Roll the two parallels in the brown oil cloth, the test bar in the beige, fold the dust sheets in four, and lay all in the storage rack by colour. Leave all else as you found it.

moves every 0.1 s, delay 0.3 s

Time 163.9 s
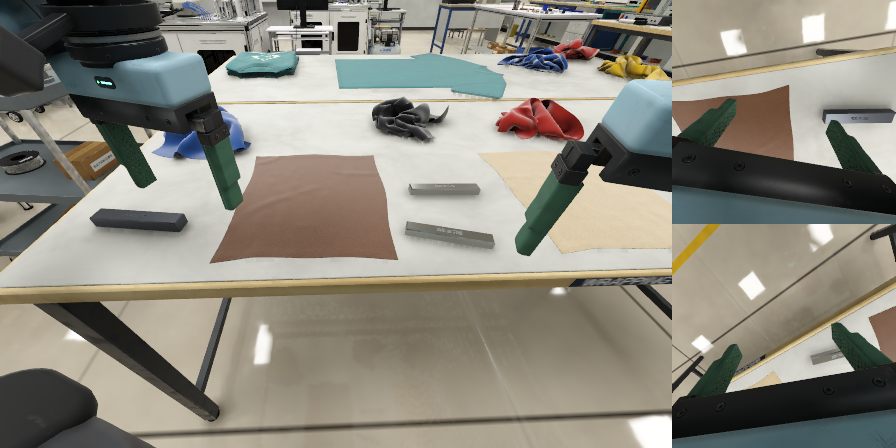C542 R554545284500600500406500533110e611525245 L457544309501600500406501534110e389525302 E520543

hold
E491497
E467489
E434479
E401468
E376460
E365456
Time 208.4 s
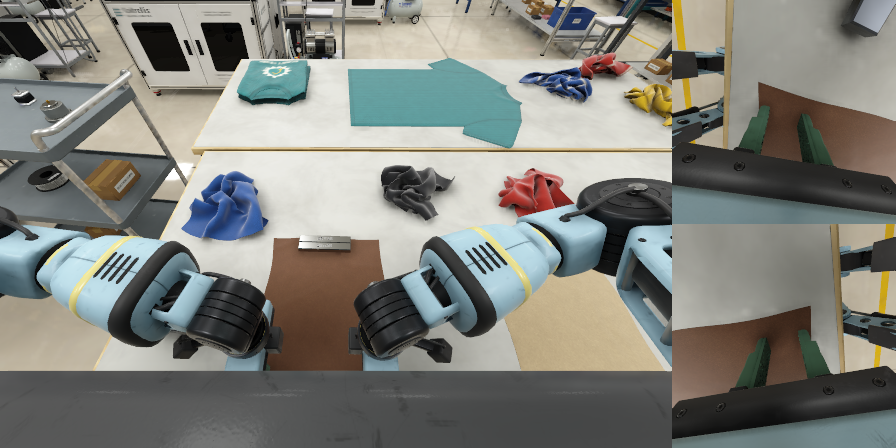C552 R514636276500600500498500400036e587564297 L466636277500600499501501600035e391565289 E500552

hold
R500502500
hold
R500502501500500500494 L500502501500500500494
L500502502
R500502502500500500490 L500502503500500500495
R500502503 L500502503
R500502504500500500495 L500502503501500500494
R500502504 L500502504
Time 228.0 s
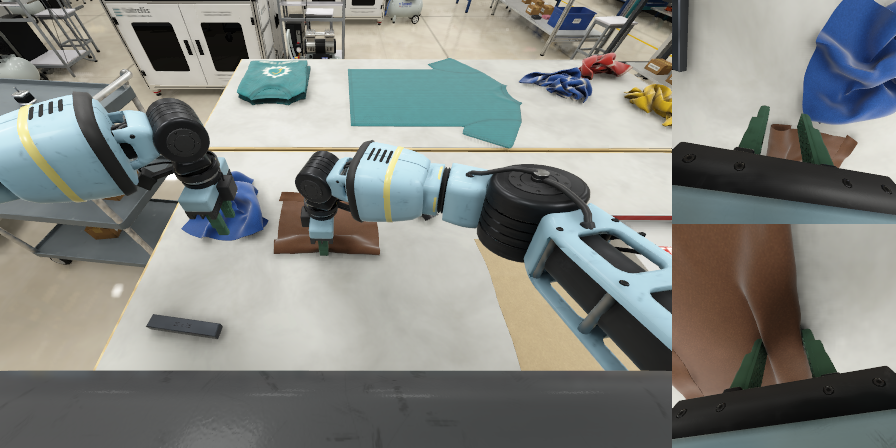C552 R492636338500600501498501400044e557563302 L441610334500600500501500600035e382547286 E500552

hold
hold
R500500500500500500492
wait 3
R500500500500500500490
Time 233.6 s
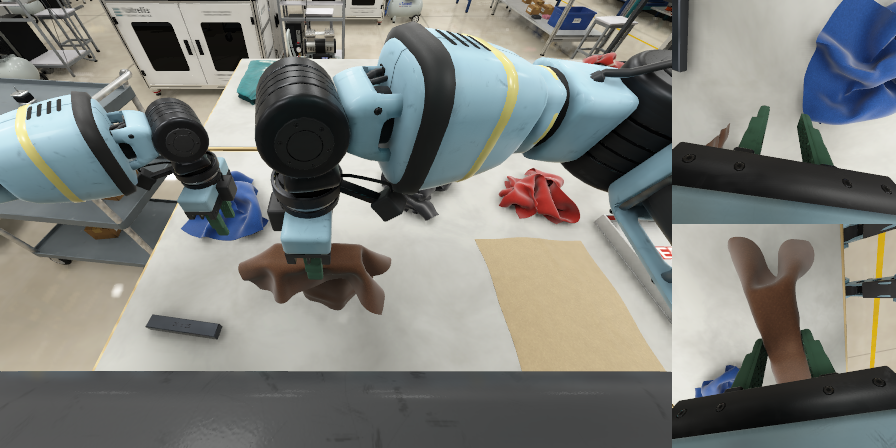C552 R492584298500600500498500400042e568534303 L441609334500600500501500600035e382546286 E500552

hold
hold
hold
hold
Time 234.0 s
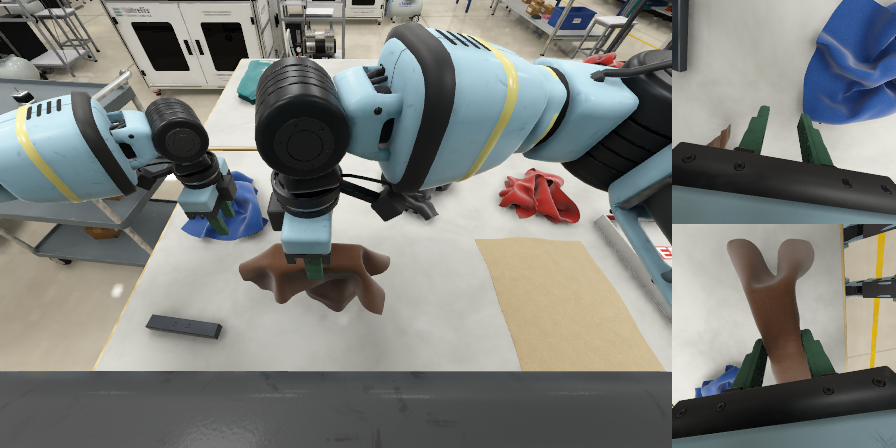C552 R492584298500600500498500400042e568534303 L441609334500600500501500600035e382546286 E500552

hold
hold
hold
hold
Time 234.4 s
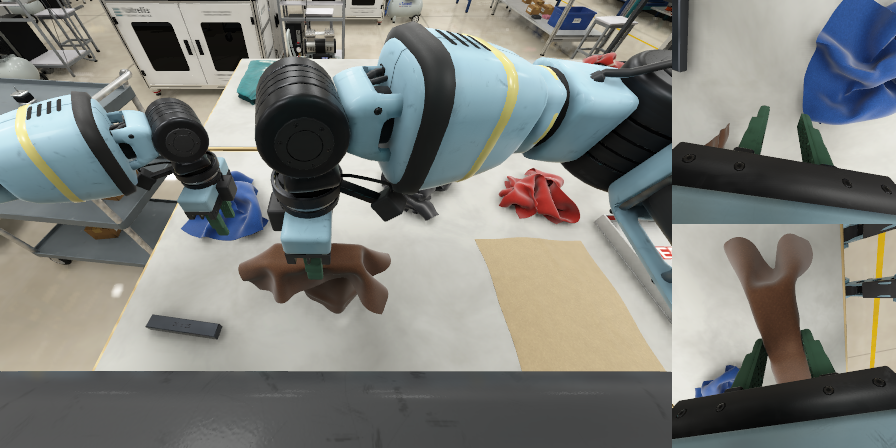C552 R492584298500600500498500400042e568534303 L441609334500600500501500600035e382546286 E500552

hold
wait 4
R499504501
R498510504
R499516507
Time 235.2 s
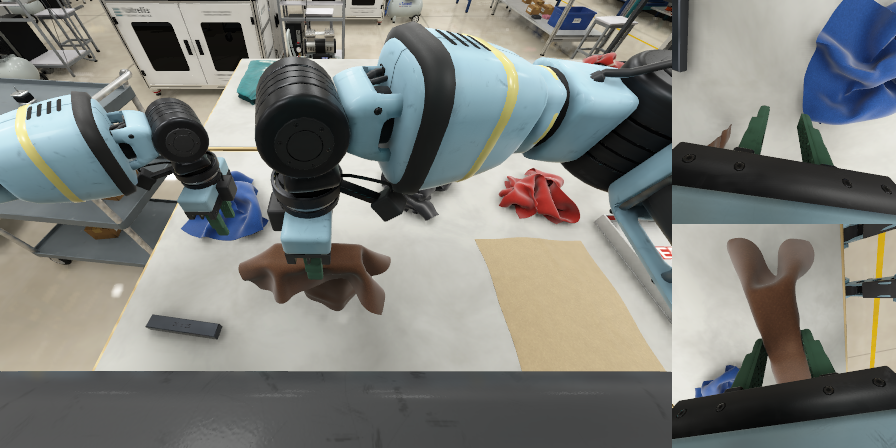C552 R492584298500600500498500400042e568534303 L441609334500600500501500600035e382546286 E500552

R500519511
R500520513
R499519516
R499518518
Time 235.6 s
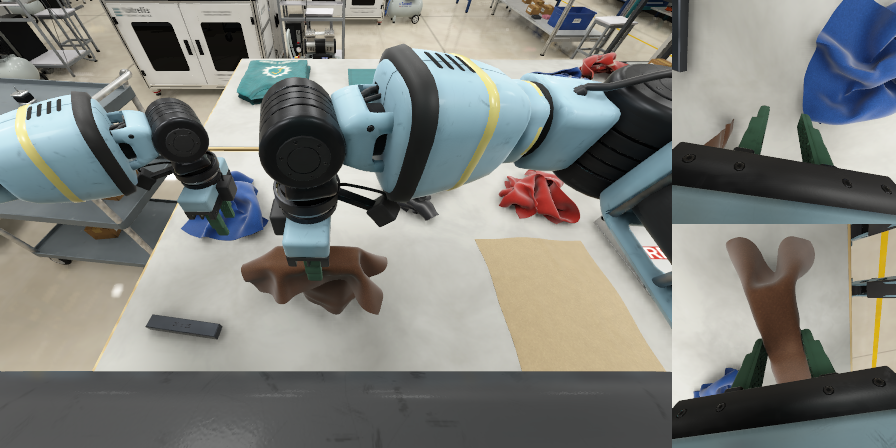C552 R491591301501600500498500400042e568539304 L441609334500600500501500600035e382546286 E500552

R499517520
R499517523
R499518524e497507500
R499517524e497506500
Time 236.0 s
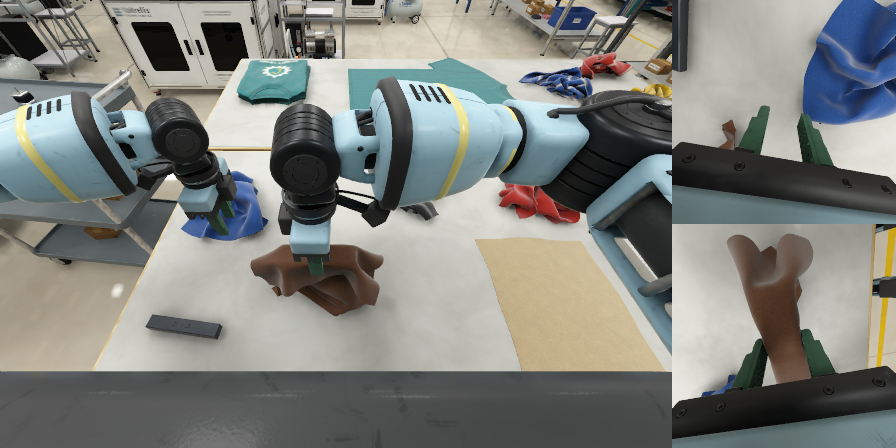C552 R491600309500600500498500400042e567544304 L441609334500600500501500600035e382546286 E500552

R500516522e496508500
R501517521e497510499
R502518521e497509499
R502518521e496509499
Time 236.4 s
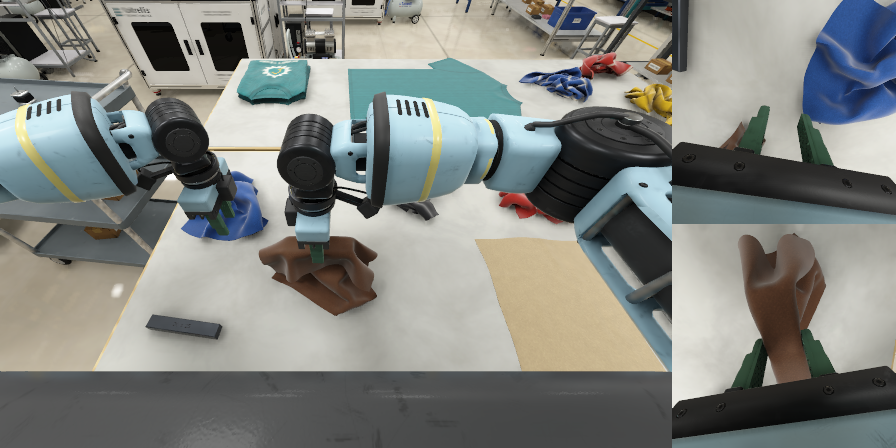C552 R491608319501600500498500400042e566548304 L441609334500600500501500600035e382546286 E500552

R501517521e494509500
R501515521e493508500
R501515521e493508499
R501515522e490508499
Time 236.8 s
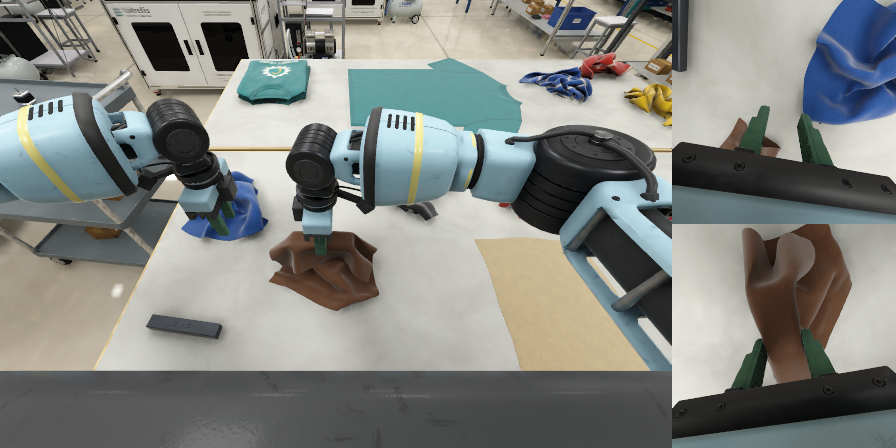C552 R491617328500600500498500400042e563552304 L441609334500600500501500600035e382546286 E500552

R500516522e488509498
R500517522e487510498
R499516520e486509498
R500513515e488507498
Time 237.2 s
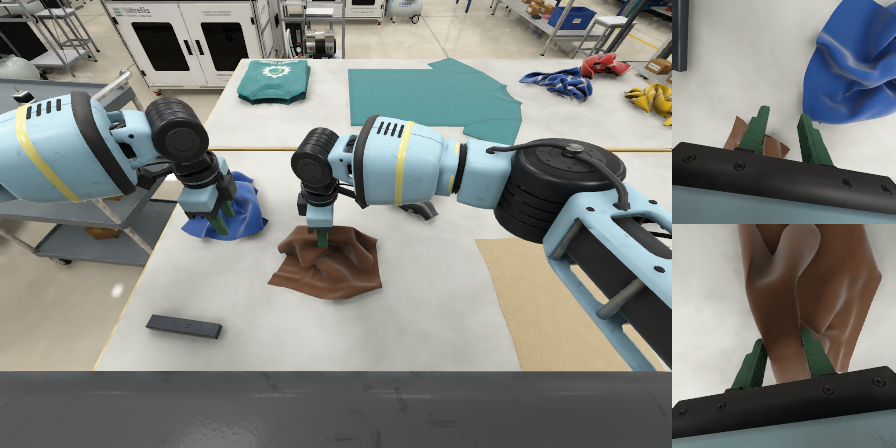C552 R492625338501600500498500400042e559556303 L441609334500600500501500600035e382546286 E500552

R500507511
hold
R500500501
hold
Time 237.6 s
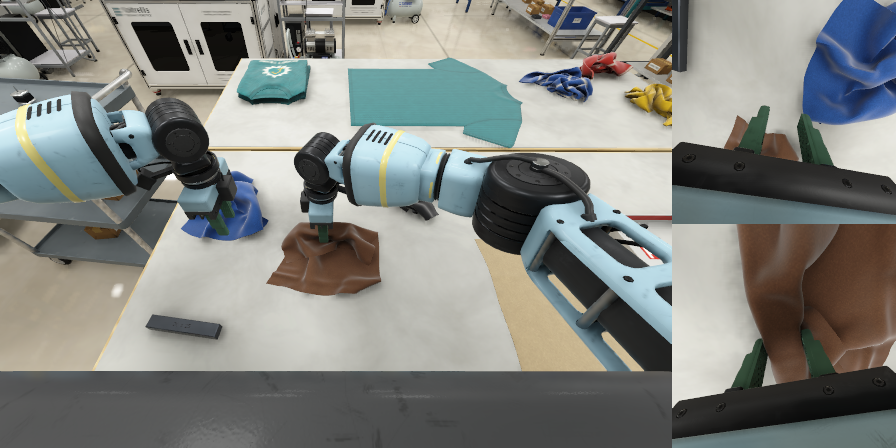C552 R492631345500600500498500400042e554560302 L441609334500600500501500600035e382546286 E500552

hold
hold
R499501501
R499504503
R500505504
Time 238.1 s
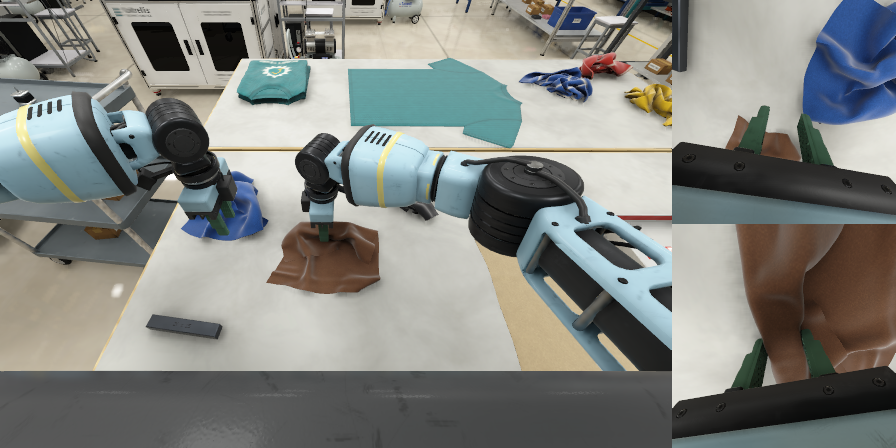C552 R492631345500600500498500400042e553560302 L441609334500600500501500600035e382546286 E500552

R501504504
hold
R500500501
hold
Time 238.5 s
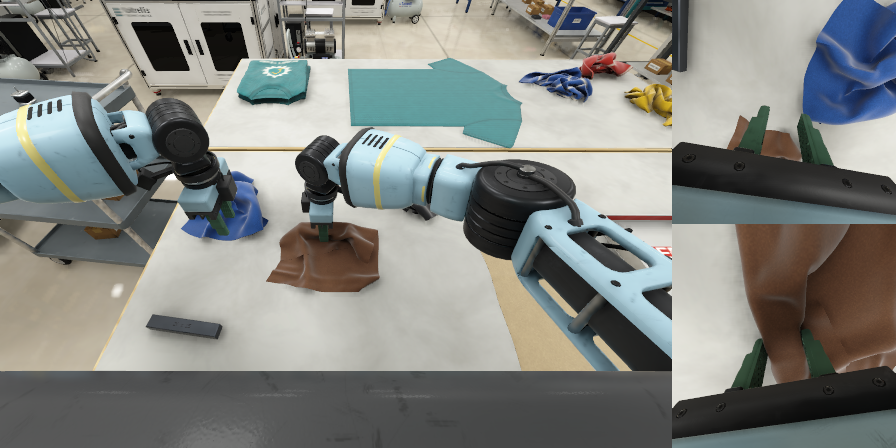C552 R492634347500600500498500400042e552561302 L441609334500600500501500600035e382546286 E500552

R500499500
hold
hold
hold
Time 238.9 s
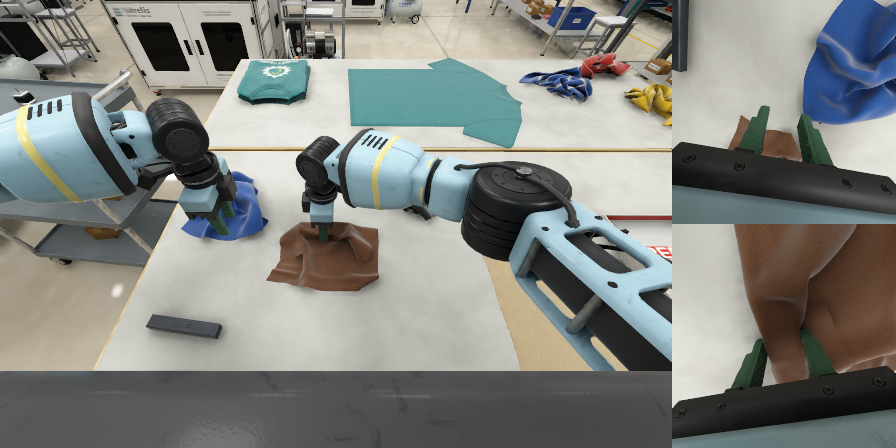C552 R492634347500600500498500400042e551562302 L441609334500600500501500600035e382546286 E500552

hold
R500500501
R500502501
R499502501
R500502501
R500502501
R500501501
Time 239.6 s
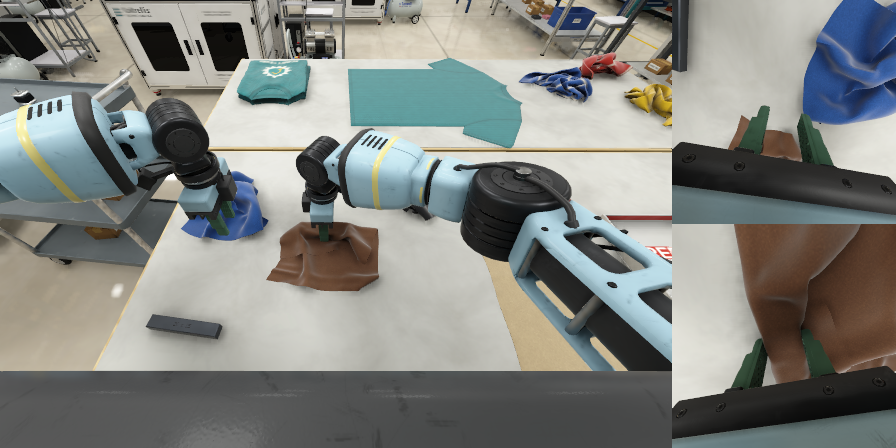C552 R492634347500600500498500400042e551562302 L441609334500600500501500600035e382546286 E500552

hold
R500498500
hold
R500499500
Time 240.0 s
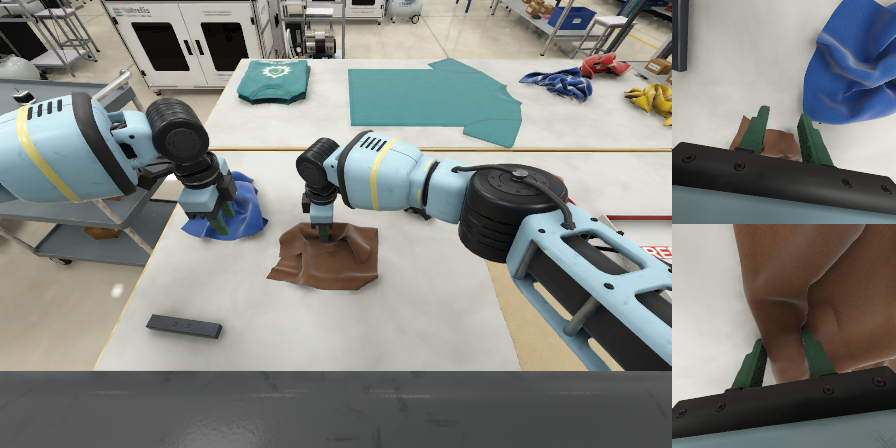C552 R492635348500600500498500400042e550562301 L441609334500600500501500600035e382547286 E500552

hold
hold
hold
R500500500500500500514
R500500500500500500512
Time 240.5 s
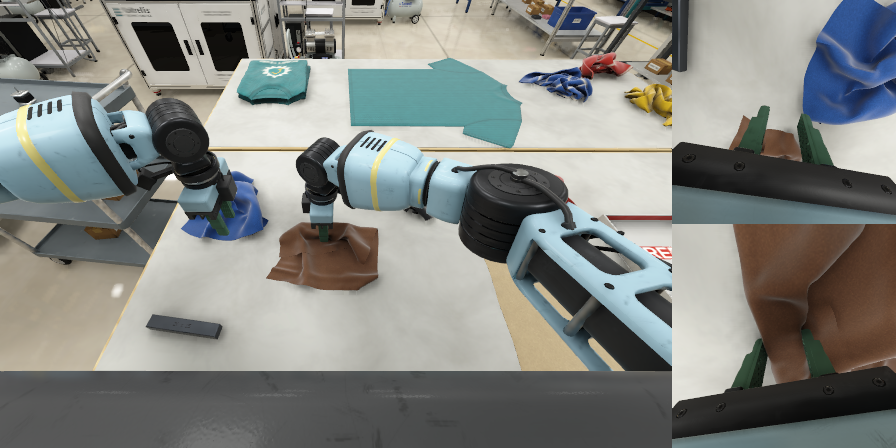C552 R492635347500600500498500400042e550562301 L441609334500600500501500600035e382546286 E500552

hold
hold
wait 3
R500490500 L502501498
R501480499500500500496 L505503496500500500503
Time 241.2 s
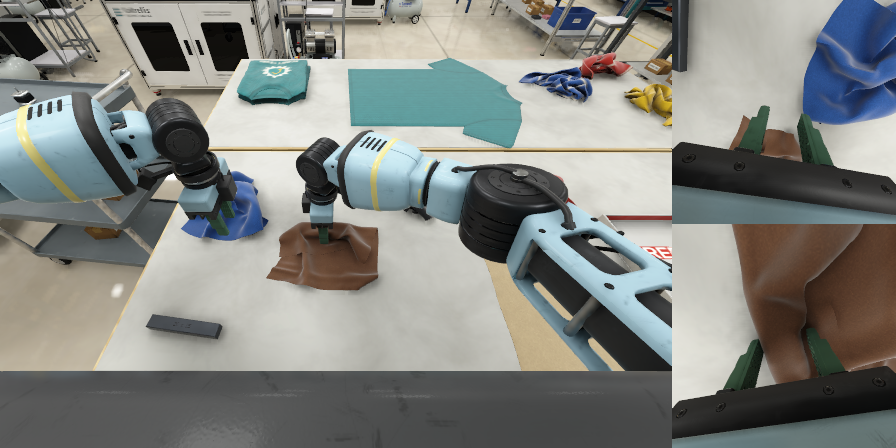C552 R492635347500600500498500400054e550562301 L441609334500600500501500600035e382546286 E500552

R503476495 L510506492
R506479488500500500488 L515509489500500500493
R515484476 L520512488
R524490465500500500493 L524513488500500500494
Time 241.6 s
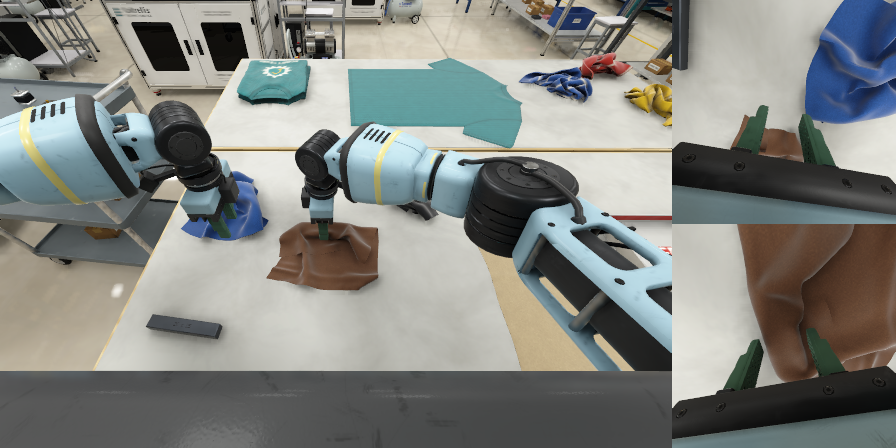C552 R492628346500600500498500400050e553559302 L444611332500600500501500600038e382547286 E500552

R527495458e544494499 L529515486
R525499454499500500493e540495496 L531518484
R521506453e533501494 L534523484
R517513455e527507494 L535526486500500500497
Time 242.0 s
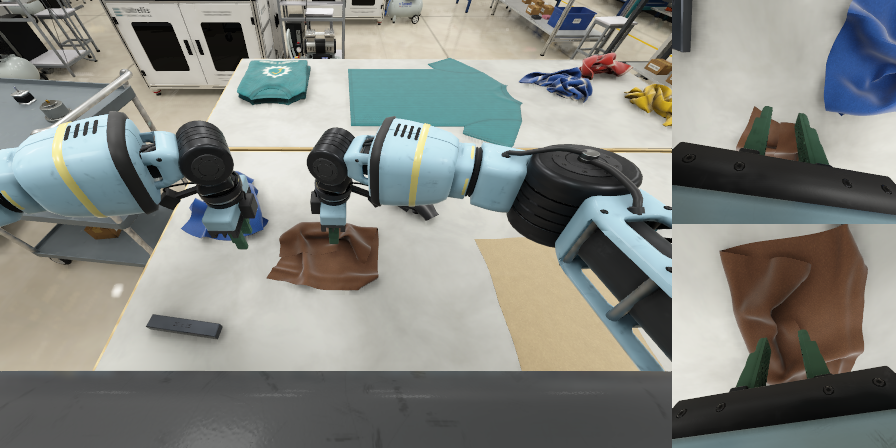C552 R500623333500600501498501400035e570556303 L454617326500600500501500600029e387551290 E500552

R511517468 L526525490
R506517484 L514522494
R502513495 L505515498
R501510498499500500503 L501511499
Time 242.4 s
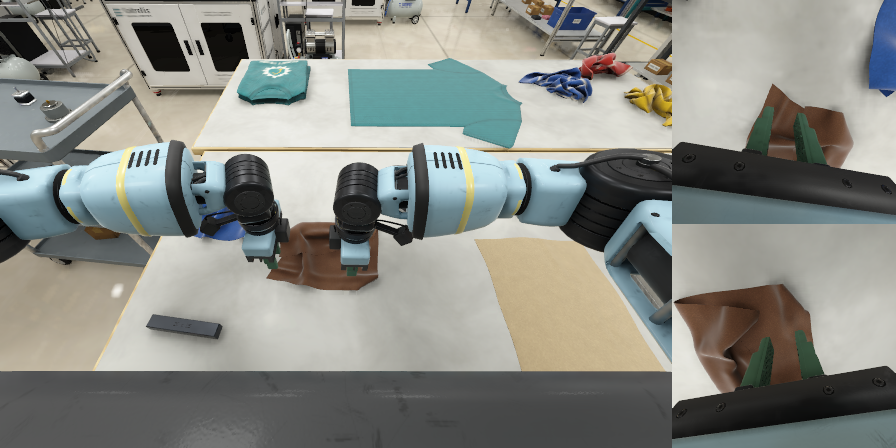C552 R508627315500600500498500400028e582558300 L467627320500600500501500600026e396557294 E500552

R500505500 L500505500
R500502501500500500495
hold
R500500500
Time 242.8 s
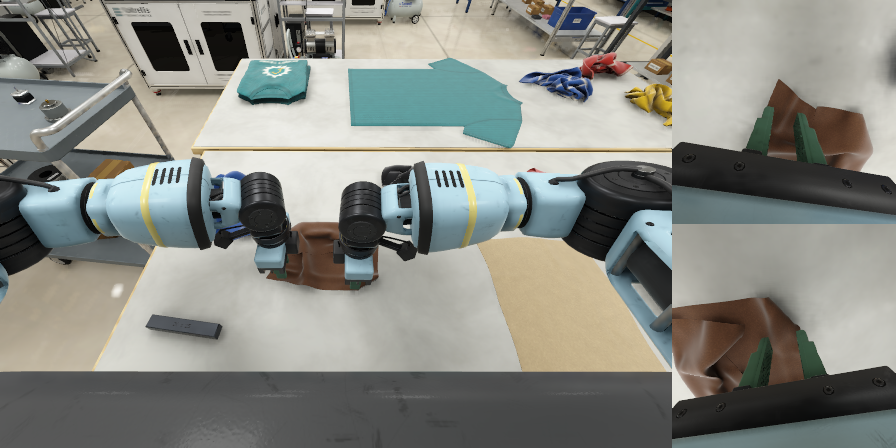C552 R509632314500600500498500400031e582560300 L469632320500600500501500600026e398560295 E500552

hold
hold
R500503500 L500502501e501497501
R500506501 L500505501
R500507501 L500506501
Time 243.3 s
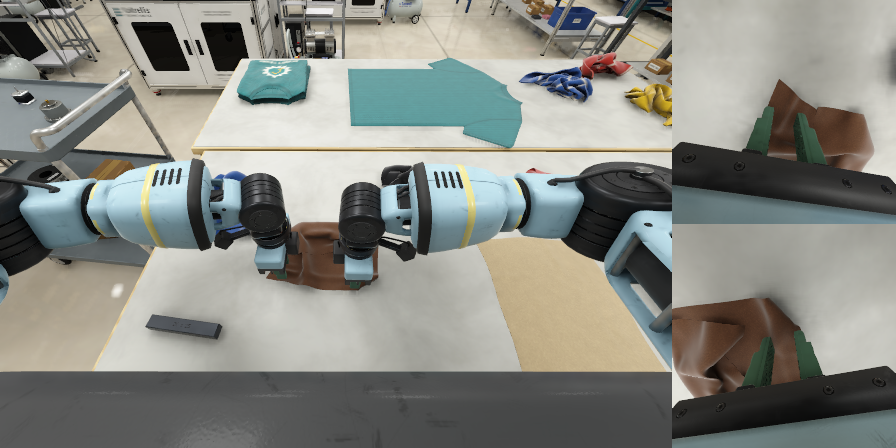C552 R509632314500600500498500400026e582560300 L469632319500600500501500600026e398560294 E500552

R501506501 L501506501
R500504500
hold
L500500500
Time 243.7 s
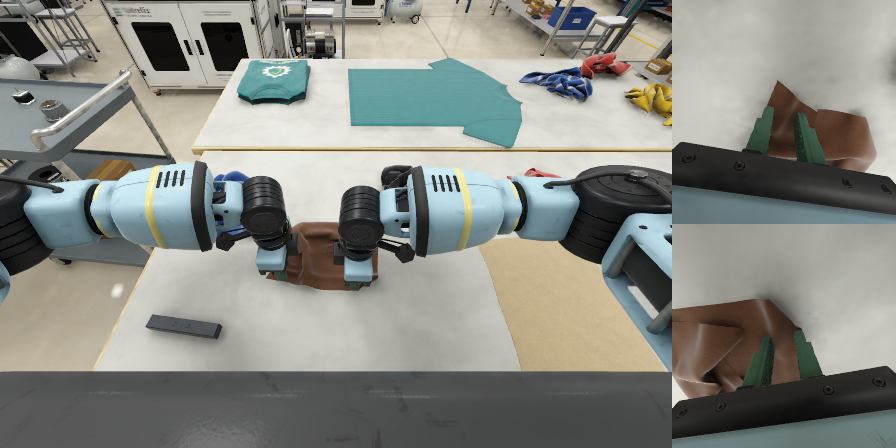C552 R509635314500600500498500400026e582562299 L469634320500600500501500600026e399560295 E500552

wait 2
R500501500 L500501500
R500502500 L500502500
R500503500 L500503500
R500503500 L500503500
L500503500
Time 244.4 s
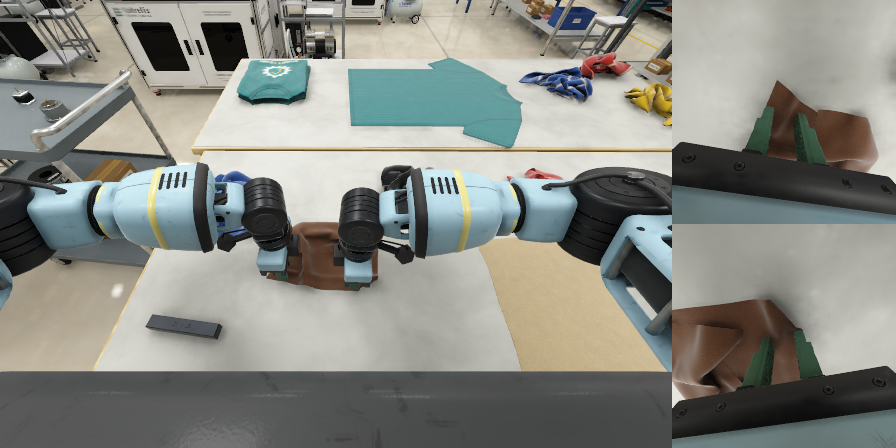C552 R509635314500600500498500400026e582562299 L469635320500600500501500600026e399561295 E500552

R500503500
hold
R500503500500500500495 L500503500500500500494
R500503501 L500503501
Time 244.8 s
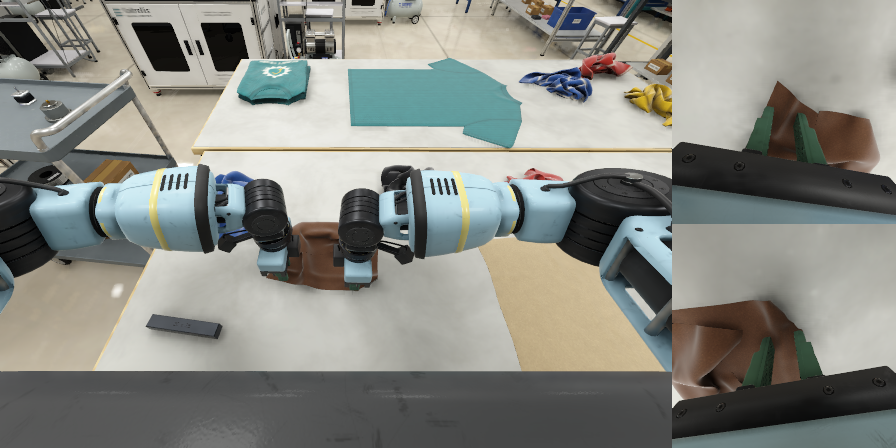C552 R509636314500600500498500400026e582562300 L469635320500600500501500600026e399561295 E500552

R501502502500500500495 L500503502500500500495
R501502503 L499502503
R501502503500500500495 L499502503500500500495
R500503503 L499502503
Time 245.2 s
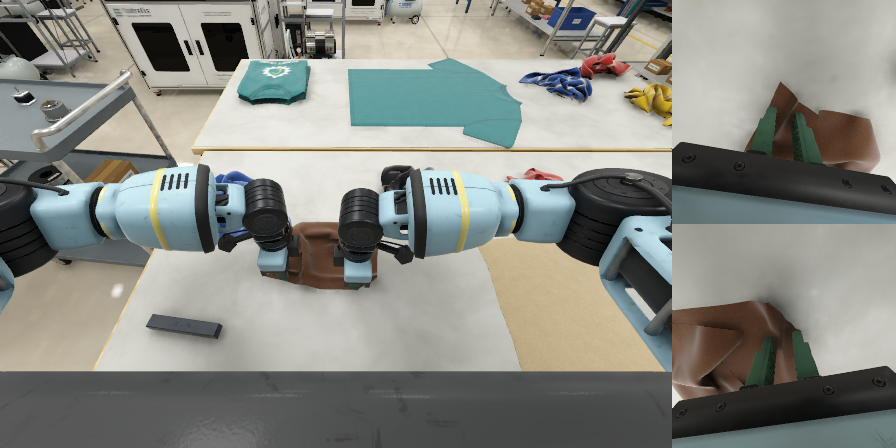C552 R508636314500600500498500400017e582562300 L469635320500600500501500600017e399561295 E500552

R500502503501500500497 L500502503500500500497
R500502503 L500502503
R501502503500500500497 L500502503500500500497
R501503504
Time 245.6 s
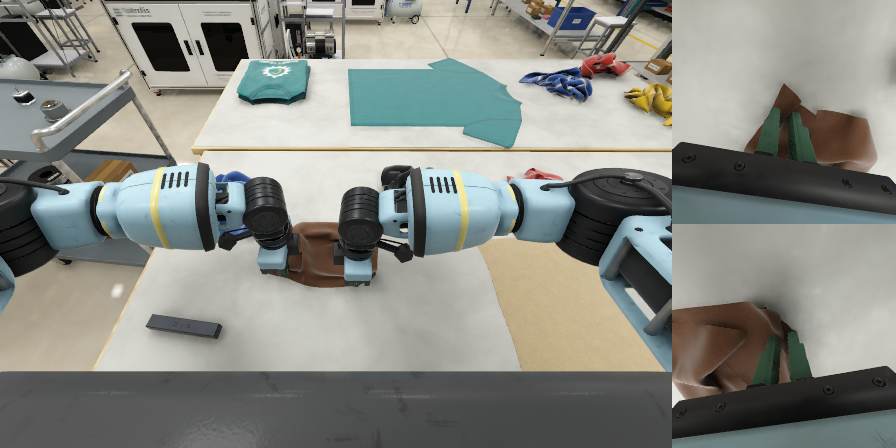C552 R508635315500600500498500400009e581562300 L469635321500600499501501600008e399561295 E500552

L500503503
R500502503
L499502503
R501503503
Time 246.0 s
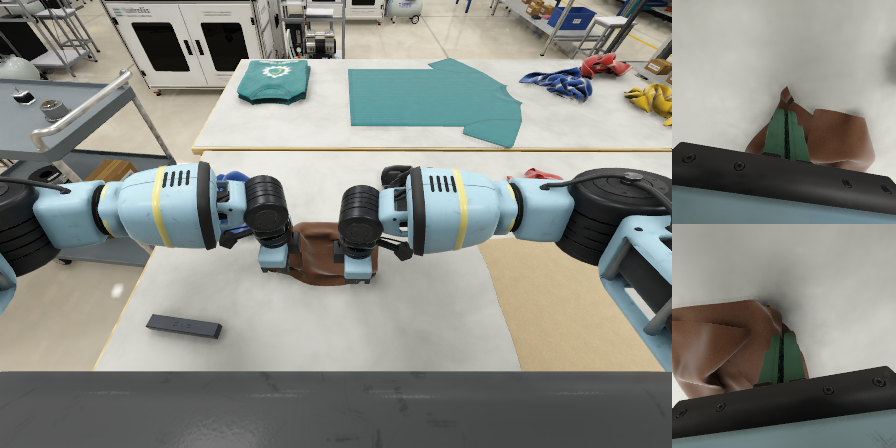C552 R509636316500600500498500400003e581562300 L469635322500600499501501600002e400561295 E500552

hold
hold
R501502501 L499503501
hold
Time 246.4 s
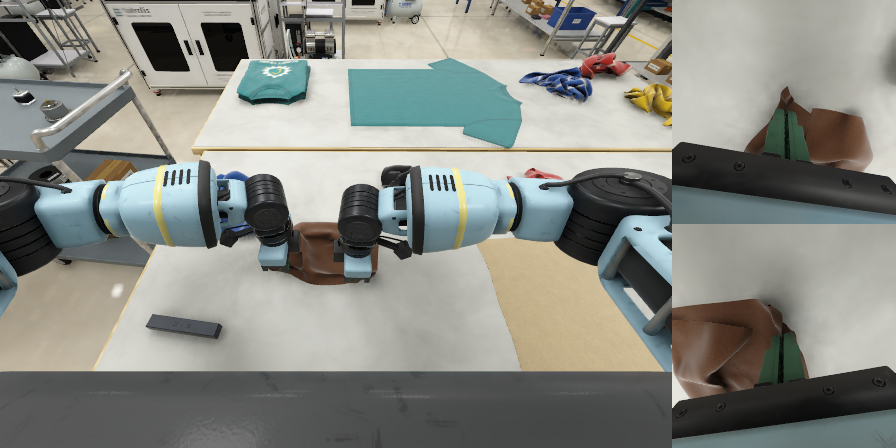C552 R509636317500600500498500400003e581562300 L469635323500600499501501600002e400561295 E500552

hold
R500500501 L499501501
R500498502 L499499501
R499493503500500500495 L499494502
R499488504 L498488503
R499485506 L499485506
R500483509 L499484509
R502480516 L499482513
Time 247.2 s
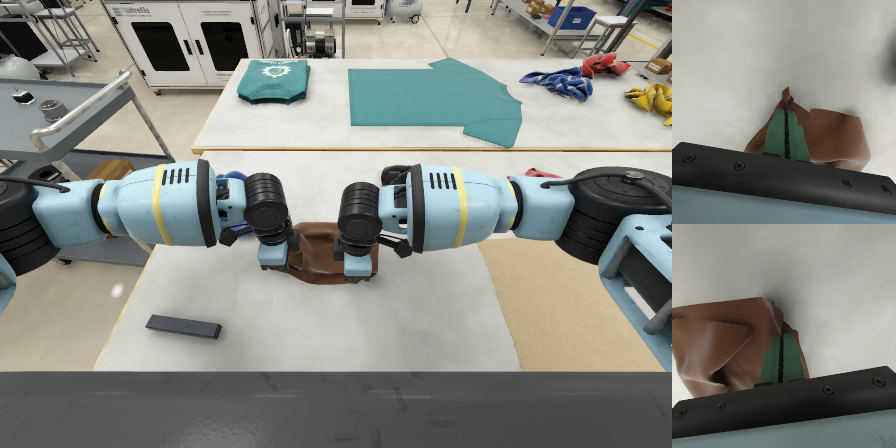C552 R508633317500600500498500400002e581561300 L469633323500600499501501600002e399559295 E500552

R503479522 L498482516
R502482524 L498486517
R500485523501500500500 L497489518501500500500
R500488524502500500500 L498492520502500500500
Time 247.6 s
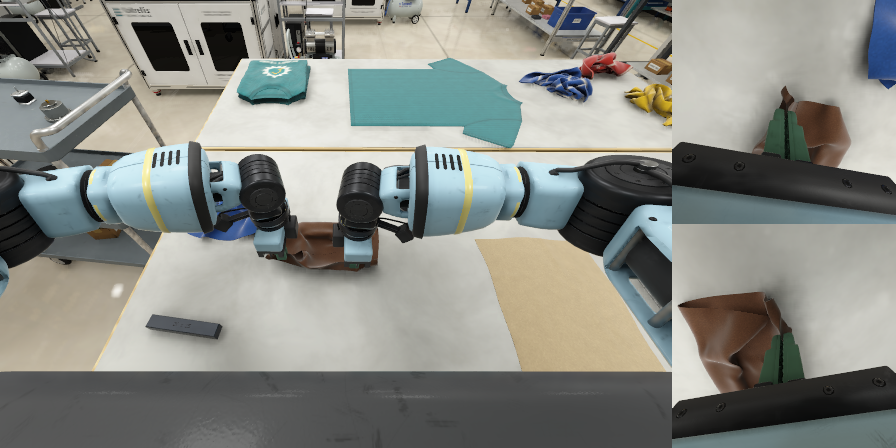C552 R509625323500600500498500400002e581556301 L468626328500600499501501600002e400556296 E500552

R499490525503500500500e492491503 L498493522503500500500
R500492527504500500500e491491503 L499494523504500500500e508493504
R501494529504500500500 L500495524504500500500
R502496528503500500500 L500497523503500500500
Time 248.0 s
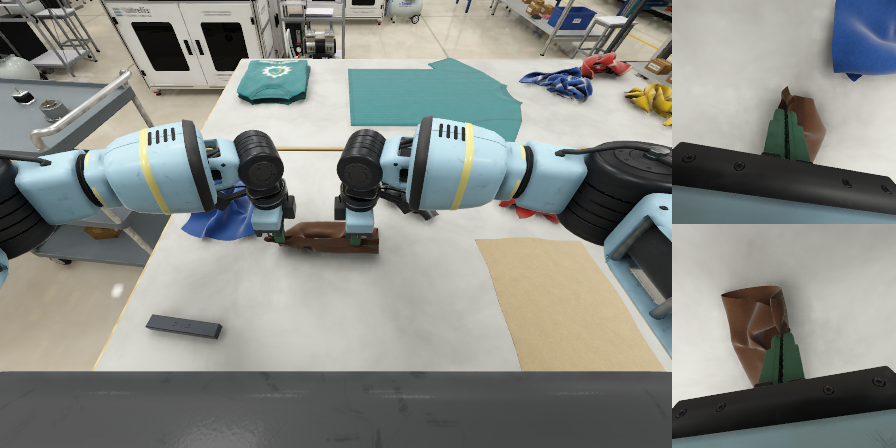C552 R509619333500600501498501400002e578553302 L467621336500600501501499600002e402554297 E500552

R502500526503500500500 L499499521503500500500
R502503525504500500500 L499502520504500500500
R501507524504500500500 L499506519504500500500
R500512523504500500500 L500511517504500500500
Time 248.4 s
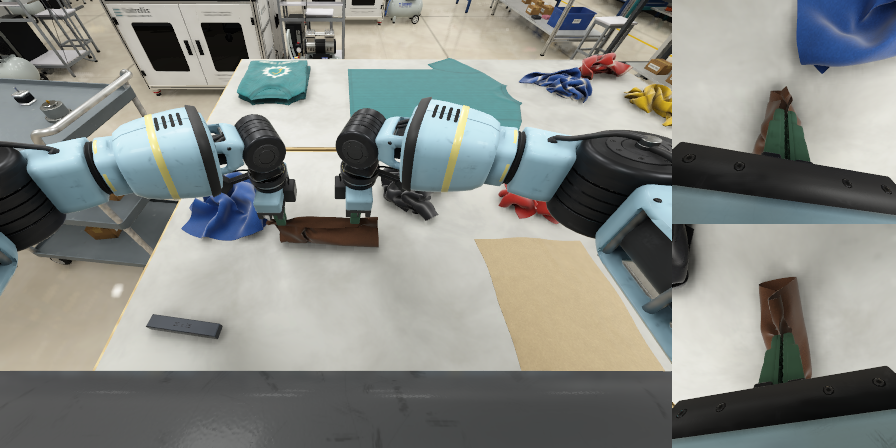C552 R510617345500600506498506400002e574552303 L467620346500600506501494600002e405553299 E500552

R499516520504500500500 L501513516504500500500
R500516515504500500500 L501512513503500500500
R500512511 L501509509
R500507506 L501504504501500500500
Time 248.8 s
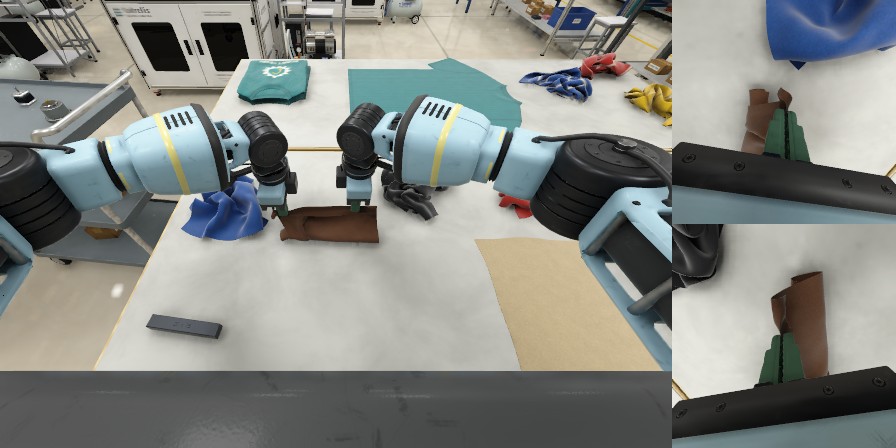C552 R510621356500599511498511401002e569555303 L467623354501599512501488599002e408555300 E500552

L500501501
hold
hold
R500503502 L500502502
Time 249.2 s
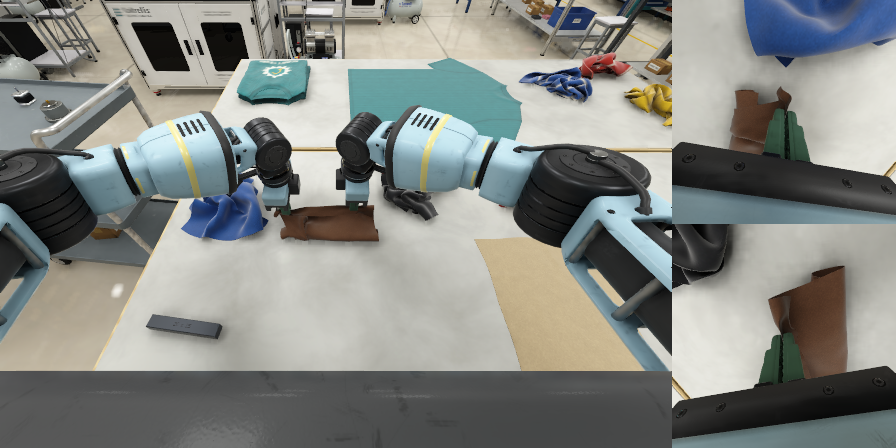C552 R510625360500599514498514401002e567557303 L467626357500599514501486599002e410557300 E500552

R499506503498500500500 L500504503498500500500
R499510504496500500500 L501508505496500500500
R499512505495500499500 L501510506494500501500
R500513505494500499500 L500511505494500501500
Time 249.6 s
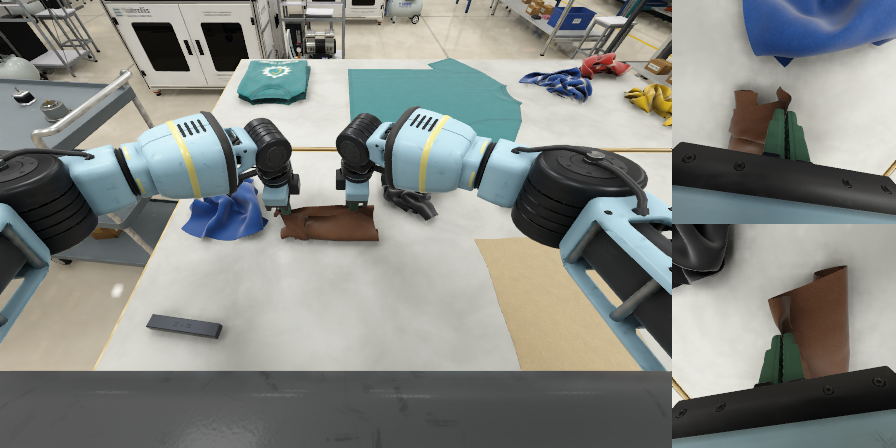C552 R510627360500599513498513401002e566558303 L467627358500599513501487599002e411557300 E500552

R501511505495500500500 L500510504495500500500
R500510504496501500500 L500509503496500500500
R499510503497500500500 L501508502496500500500
R499507502498500500500 L500507501
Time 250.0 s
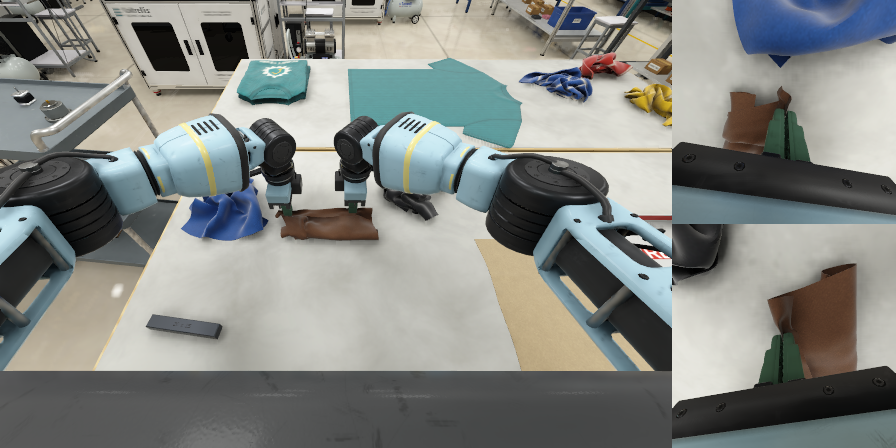C552 R510632362500600504498504400002e558561302 L467631360500600504501496600002e418560301 E500552

R500504502 L500505500499500500500
R500502501
R500501501500500500500
hold
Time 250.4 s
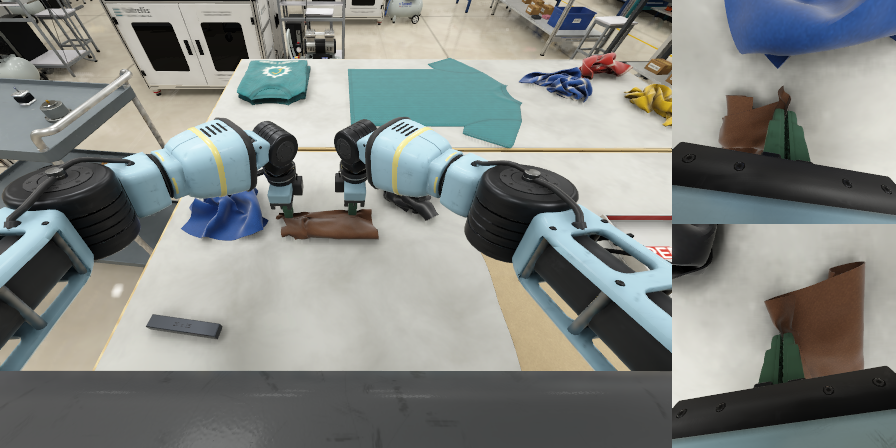C552 R510635363500600501498501400002e553563302 L468634361500600500501500600002e421562302 E500552

hold
hold
hold
R500501500500500500514 L500501501
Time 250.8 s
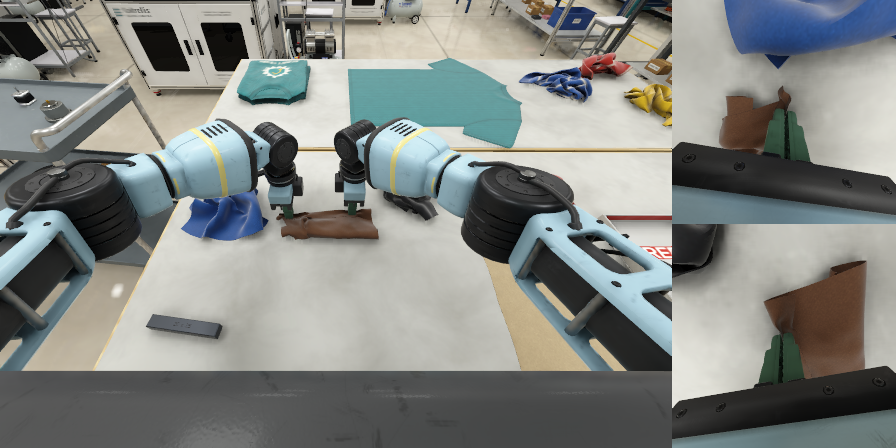C552 R509635364500600501498501400002e552563302 L468634361500600500501500600002e421562302 E500552

R500501500500500500504
R500501501500500500503 L501502501500500500506
hold
R500500501500500500505 L501501502500500500506
R501500502 L500500503
R501500503500500500504 L500500503500500500503
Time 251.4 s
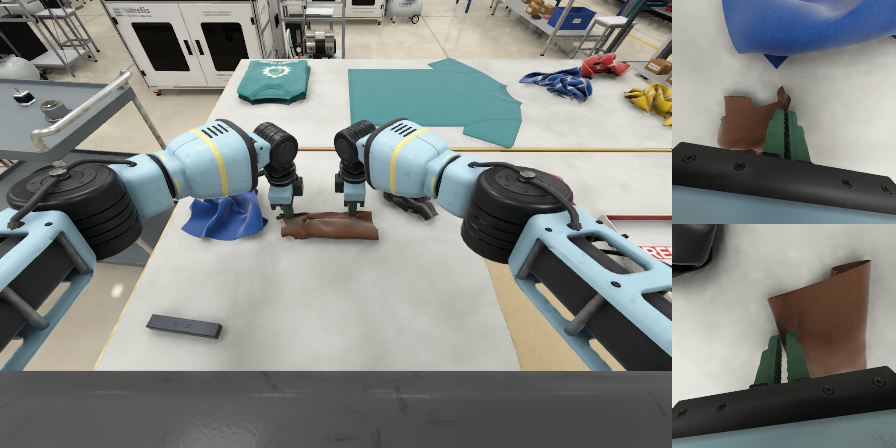C552 R510635364501600501498501400007e552563301 L468635361500600500501500600007e422562302 E500552

R501500504501500500500 L500501504
R500500508502500500500 L500501508
R501500513504500500500 L501500513
R500500517506500500500 L501499517
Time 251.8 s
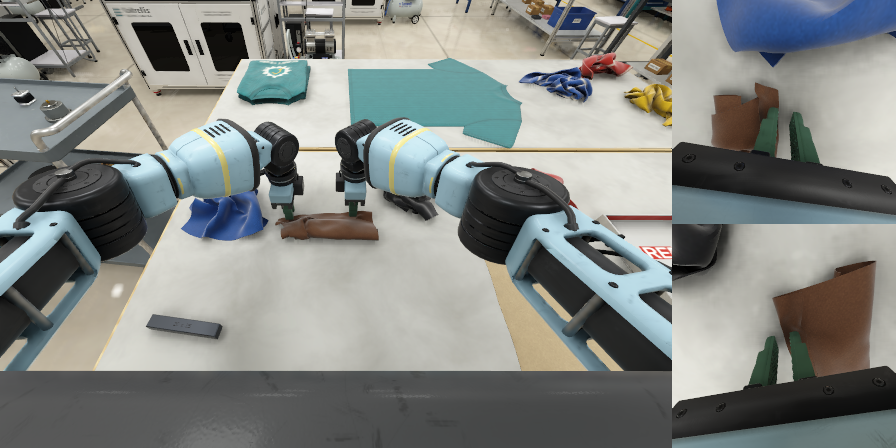C552 R510635365500600501498501400016e550563301 L468635362500600500501500600016e423562302 E500552

R500500520506499500500 L500500519
R500499518506499500500 L499499517500500500500
R499498513506500500500 L499499513
R500493509506500500500 L500493508
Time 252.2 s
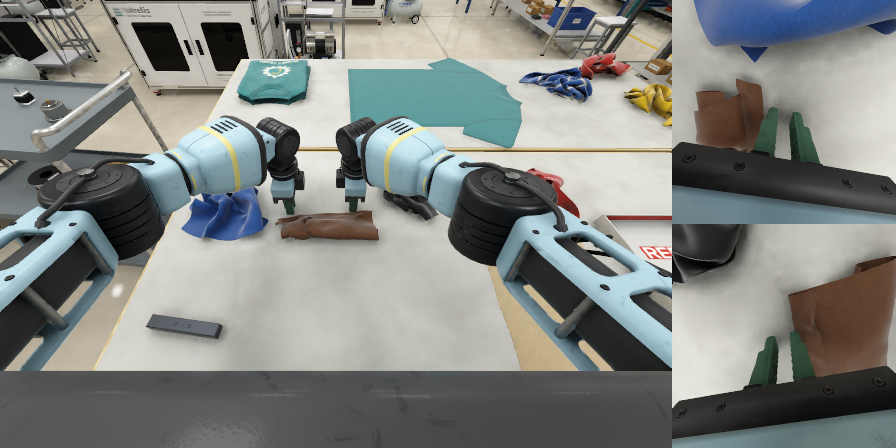C552 R510635371500600507498507400016e543563300 L468635368500600500501500600016e433563303 E500552

R499484505506500500500 L500485505
R500480503505500500500e529486508 L498480504
R499482500504500500500e519486506 L498482502
R499489499e511492503 L499489501
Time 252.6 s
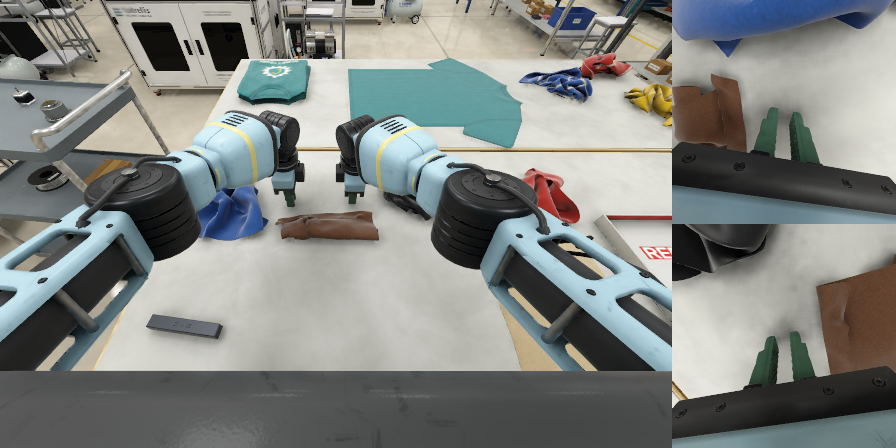C552 R510633376500599516499516401016e547561301 L468633373500600500501500600016e441561303 E500552

R499494500 L500494501
hold
hold
hold
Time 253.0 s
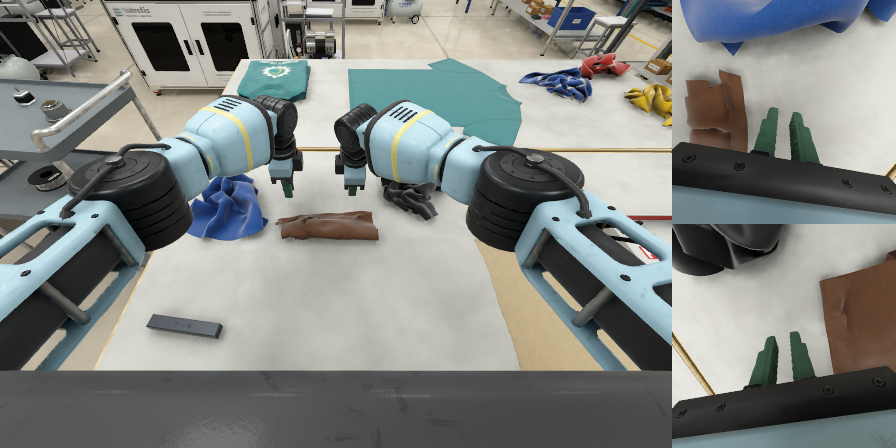C552 R510626376501598521498521402016e552558303 L468626374500600500501500600016e439559304 E500552

R497497496499500500504 L497492496500500500505
R494493491498500500514 L494483492500500500507e470488502
R490489486497500500500 L489474485e458482501
R487490482495500500508 L488470479500500500504
